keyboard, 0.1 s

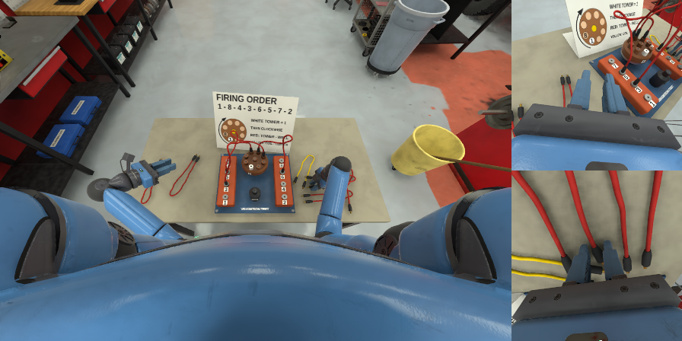R 297 817 327, -19 98 -1, 1 0 -100, 24. L -348 609 338, 61 44 66, 73 0 -68, 23. Base. Head 0 63. Camera 832, 0 89 45, 100 0 0

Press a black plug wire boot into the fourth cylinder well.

R> x24
